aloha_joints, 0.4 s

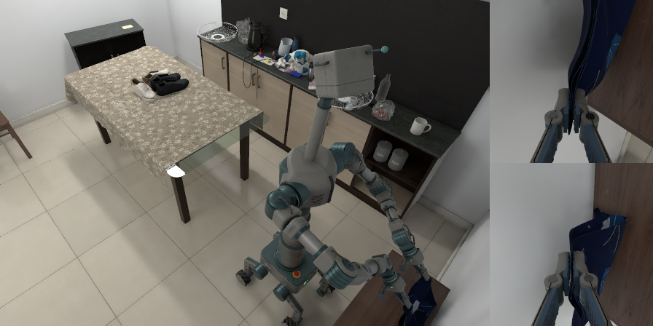R joints 87 9 -121 87 -153 63 20, 614 4 813, 77 2 -64, -64 -2 -77, 3. L joints 36 32 -49 101 7 -66 -37, 612 182 813, 76 1 -64, -64 0 -76, 4. Torso joints 345. Base. Camera 524 -879 2235, -51 48 -71, 69 73 0
[0.621, 0.564, -0.852, 1.762, 0.119, -1.150, -0.642, 0.04, 1.527, 0.158, -2.109, 1.521, -2.662, 1.096, 0.349, 0.03, 0.345, 0.000, 0.000, 0.000]

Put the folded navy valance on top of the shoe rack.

[0.445, 0.622, -0.876, 1.899, -0.025, -1.147, -0.537, 0.00, 1.439, 0.162, -2.157, 1.663, -2.790, 1.244, 0.489, 0.00, 0.345, 0.000, 0.000, 0.000]
